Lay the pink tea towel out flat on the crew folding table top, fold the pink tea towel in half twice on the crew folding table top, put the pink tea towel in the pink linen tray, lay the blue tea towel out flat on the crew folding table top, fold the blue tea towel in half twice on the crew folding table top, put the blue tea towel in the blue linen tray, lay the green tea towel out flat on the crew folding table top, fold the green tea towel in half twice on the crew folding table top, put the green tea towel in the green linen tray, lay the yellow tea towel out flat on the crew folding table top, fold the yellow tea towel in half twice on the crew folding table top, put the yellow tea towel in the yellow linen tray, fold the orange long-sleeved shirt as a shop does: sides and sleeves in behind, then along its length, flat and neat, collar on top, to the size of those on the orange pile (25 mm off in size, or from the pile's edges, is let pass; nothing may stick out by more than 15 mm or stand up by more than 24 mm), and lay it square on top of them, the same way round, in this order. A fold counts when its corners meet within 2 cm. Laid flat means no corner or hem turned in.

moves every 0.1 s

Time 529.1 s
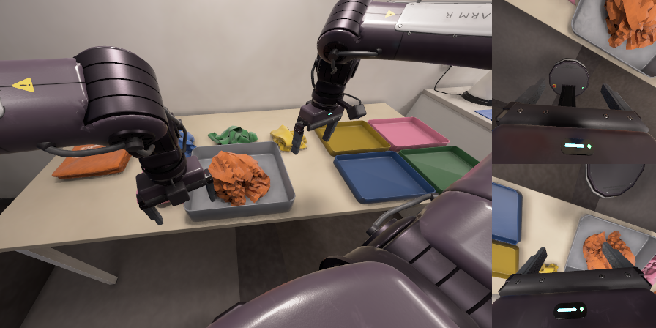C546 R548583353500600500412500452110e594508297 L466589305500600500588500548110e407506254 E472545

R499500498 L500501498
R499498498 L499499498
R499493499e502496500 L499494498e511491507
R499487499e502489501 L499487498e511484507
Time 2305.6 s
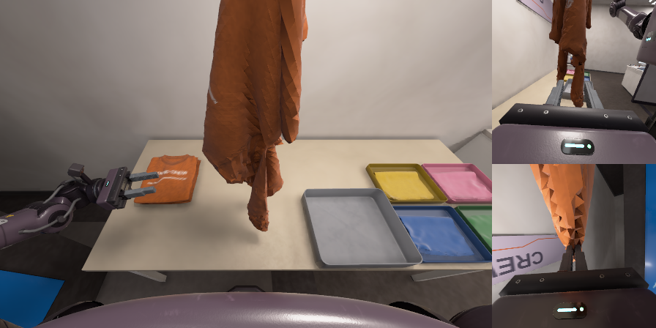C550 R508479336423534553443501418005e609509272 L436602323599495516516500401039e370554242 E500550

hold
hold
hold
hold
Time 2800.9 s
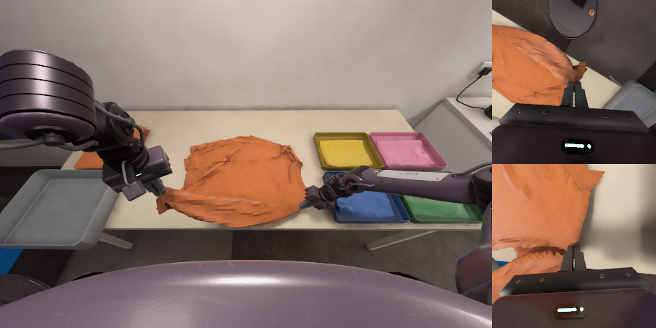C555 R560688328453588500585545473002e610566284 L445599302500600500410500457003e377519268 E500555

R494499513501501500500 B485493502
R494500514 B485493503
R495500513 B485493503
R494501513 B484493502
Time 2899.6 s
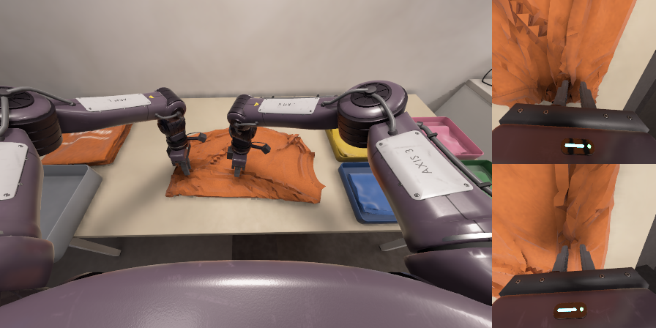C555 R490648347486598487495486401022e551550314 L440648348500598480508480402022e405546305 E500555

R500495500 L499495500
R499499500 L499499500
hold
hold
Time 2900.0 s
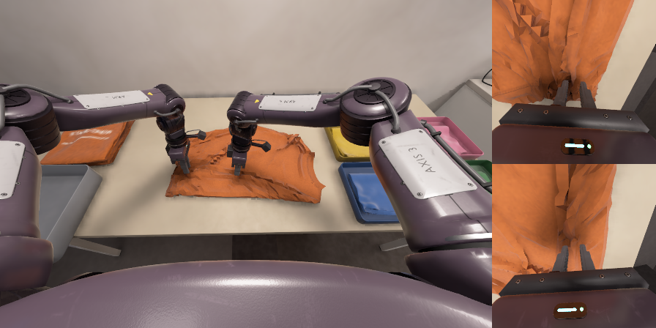C555 R490647347486598487495486401022e551549314 L440646349500598479508479402022e406546305 E500555

R516503493503503495500 L514504500506502499500
R533505487507506491500 L530506502512504499500
R541505484509507491500e540490497 L538505502514505500500
R538506485508507491500e533491497 L535505502513504500500
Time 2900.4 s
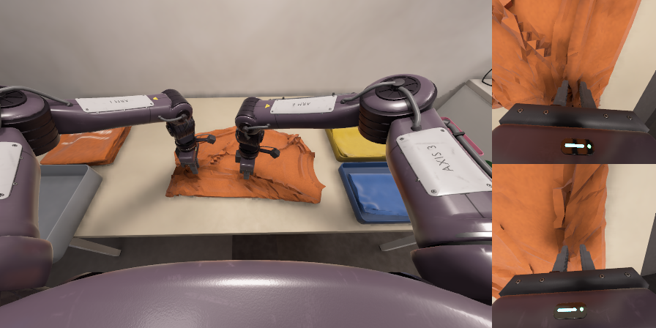C555 R502649343495600496487495401022e561547313 L451648350500600493503493400022e405546304 E500555

R522511491505504494500e519499498 L520510501509503499500
R505516496e508506499 L504516500
R498518499e504509500 L497519500
R499517500e504508500 L498519500
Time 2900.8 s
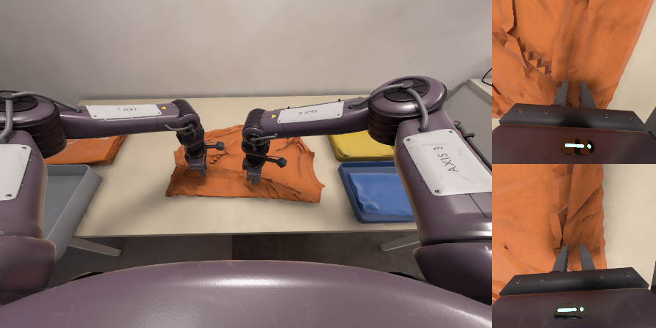C555 R508654341500600500483500401022e563548313 L456653350500600500501500400022e406549305 E500555

R500517500 L500517499500500500500
R501516499 L500516498
R500510499 L499510499
R500501499 L498501499
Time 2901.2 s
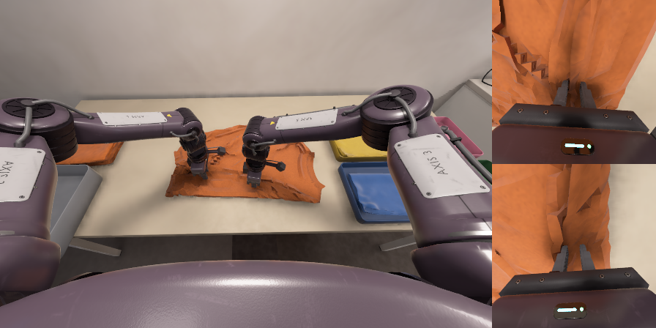C555 R508659341500600500483500401022e562552313 L456659351500600500501500400022e408552306 E500555

R500483499 L498481499e502486501
R501465499 L500464500
R513470495 L512472499
R527488489 L526491495
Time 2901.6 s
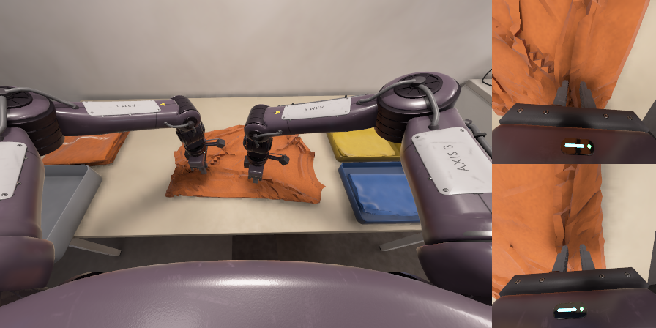C555 R509650340500600501483501401022e568545312 L457650351500600501501501400022e407547305 E500555

R533499488e537492490 L533500495
R530503490 L532500497
R518509493 L519506498
R505515495 L504514498
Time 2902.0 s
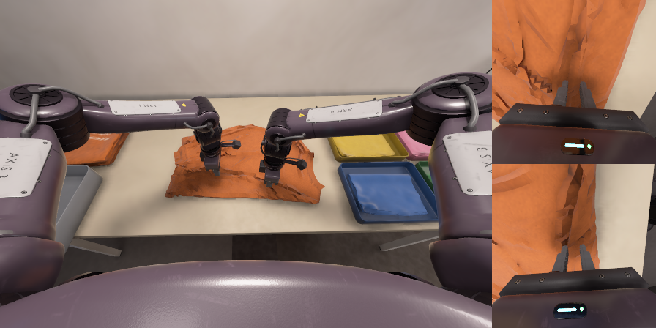C555 R522650336500600500483500401022e578545310 L470649349500600500500500400022e414549309 E500555

R499518498 L497518499
R498519500 L497518499
R500519500 L499518499
R500516499 L501516500
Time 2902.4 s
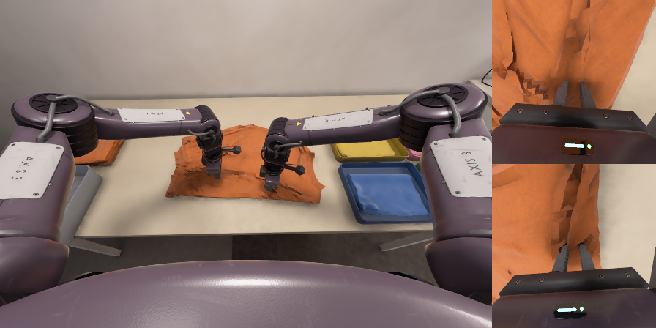C555 R523659336500600500483500401022e577549310 L470658349500600500501500400022e416553309 E500555

R499510499 L500510499
R499501499 L499500499
R500482500 L498480499e504485503
R500465501e515476494 L498464500
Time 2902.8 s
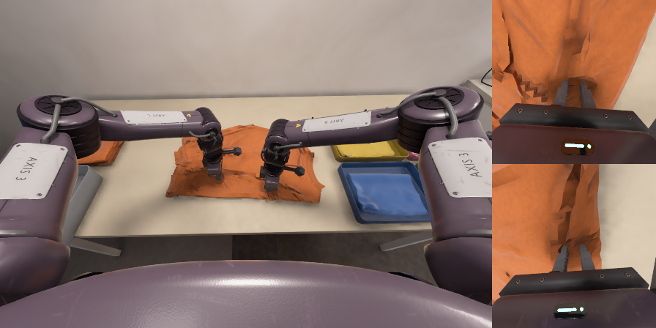C555 R523657336500600500483500401022e577549310 L470656349500600500501500400022e416552309 E500555

R499471500 L498472500
R500490498 L498491498
hold
hold
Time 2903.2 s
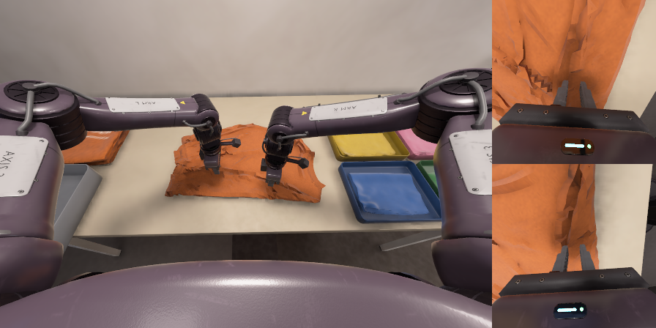C555 R523648336500600500483500401022e579543309 L470648350500600501501501400022e414547309 E500555

hold
hold
R507500495500499500500 L485500503
R516501491500497500500 L470500509
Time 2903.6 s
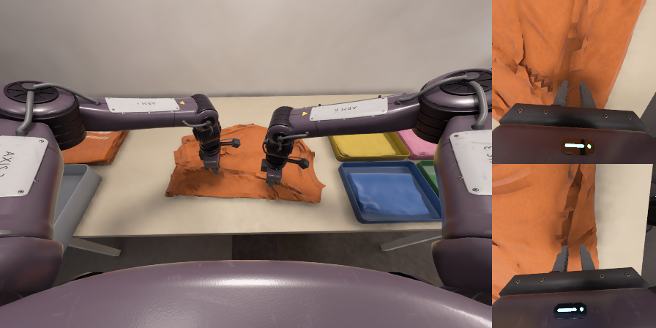C555 R524648336500600500484500401022e580542309 L468648350500600500500500400022e413547308 E500555

R520501489500496500500 L465502512
R519501488500496500500 L466504511e495496498
R519501488500497500500 L466503511
R518503490500497499500 L468504510
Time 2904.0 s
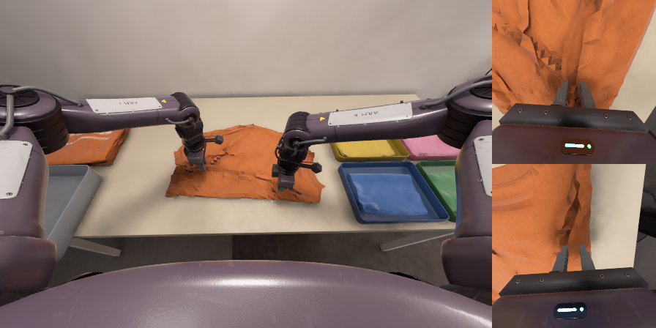C555 R533650331500600500489500401022e588542305 L453650356500600500501500400022e407547306 E500555

R511512494 L480512505
R503520498500499500500 L493520501
R500525499 L499524500
R500523499 L499524499
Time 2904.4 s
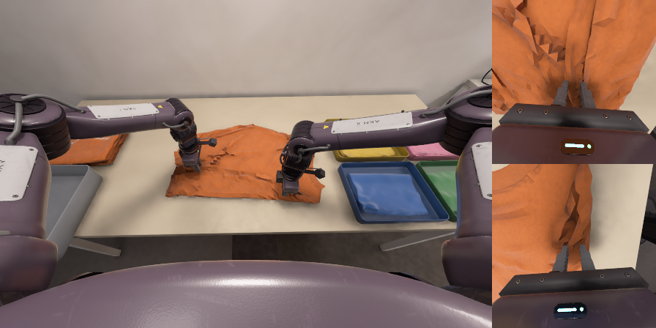C555 R537657330500600500492500400022e590546304 L448657357500600500501500400022e407551306 E500555

R499513499 L499515499
R499501498 L499501499
R499482499 L499481498
R499466500e513478491 L497465499e497477499
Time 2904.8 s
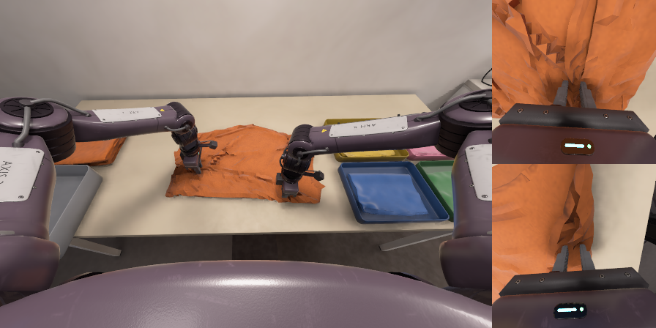C555 R537659329500600500492500400022e590546304 L448659357500600500501500400022e406551305 E500555

R499472499 L484472498
L469491496
L462501496
R498501500 L463503498
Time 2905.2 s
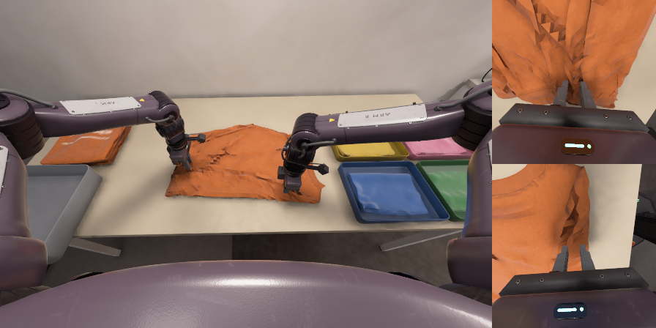C555 R537649330500600500491500400022e591541303 L437649356500600501501501400022e399546301 E500555

L477511499
L492520499
L499525499
L500524499
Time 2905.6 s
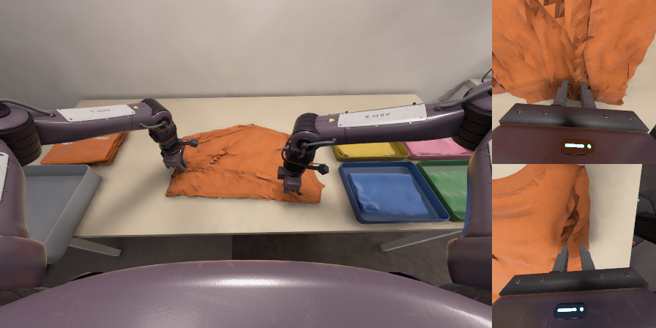C555 R537649330500600500491500400022e591541303 L432656356500600500501500400022e398549300 E500555

L499515499
L498502499
L499485499e502486502
L498468497
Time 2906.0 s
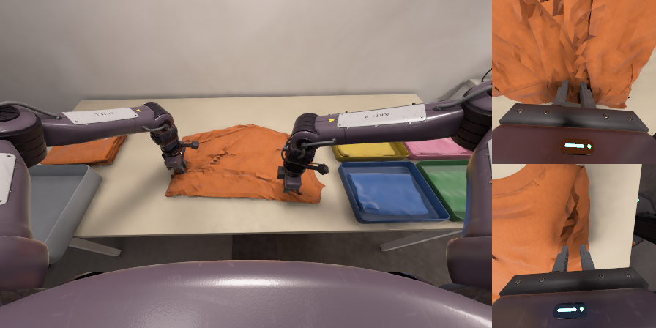C555 R537649330500600500491500400022e591541303 L432656356500600500500500400022e398549300 E500555

L494473485
L489490471
L487500465
L487501465
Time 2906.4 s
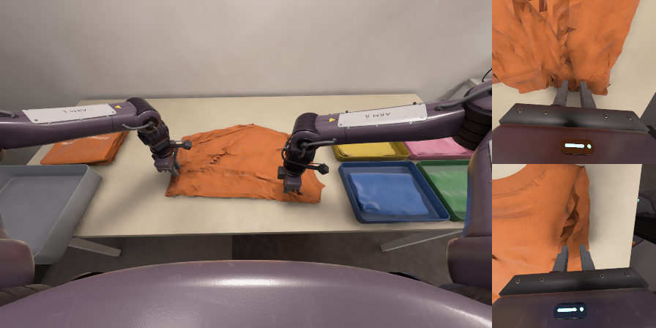C555 R537649330500600500491500400022e591541303 L428649347500600501501501400022e389544293 E500555

L488501465
L490503468
L493512480
L497521493
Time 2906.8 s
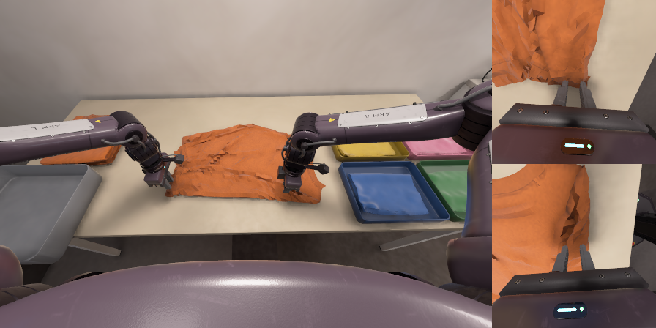C555 R537649330500600500491500400022e592541303 L424651334500600501501501400022e381545284 E500555

L499526499e507513510
L500524500
L500514499
L499501499
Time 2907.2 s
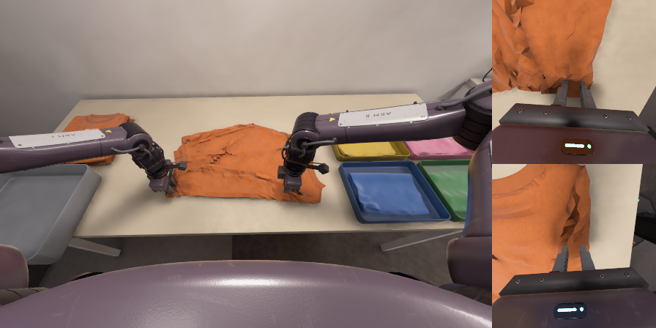C555 R537648330500600500491500400022e592541303 L425659334500600500501500400022e383549286 E500555

L499481499
L501466500
L512474500
L524492500
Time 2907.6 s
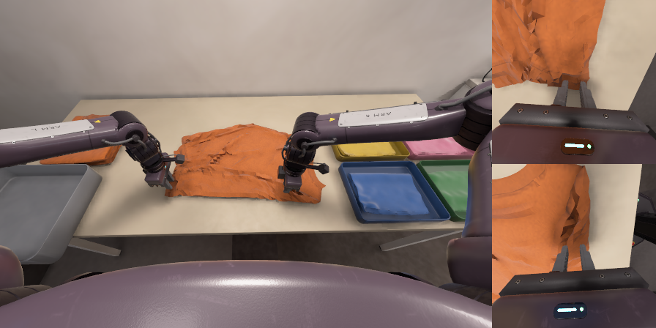C555 R537648330500600500491500400022e592541303 L425649334500600501501501400022e381546284 E500555

L530500500
L529502499e520498522
L517511498e517501518
L505521499
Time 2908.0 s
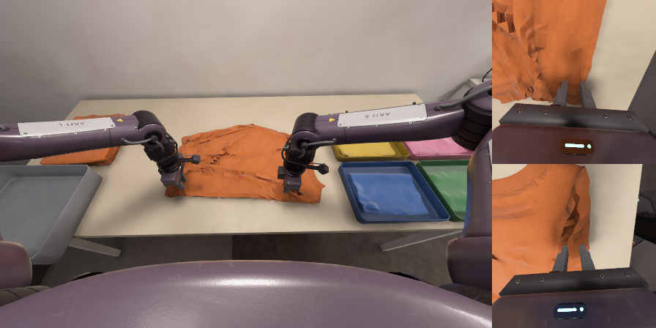C555 R537649330500600500491500400022e591541303 L438651334500600500501500400022e386547291 E500555

L498526499
L498524500
L499515500
L499502499
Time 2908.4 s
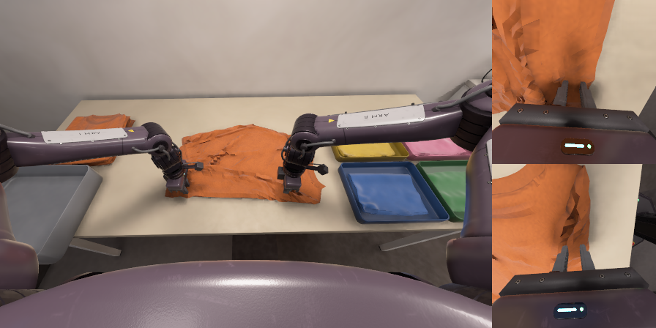C555 R537650330500600500491500400022e591541303 L438660334500600500501500400022e389552293 E500555

L499480499
L498465499
L498473499
L499491499
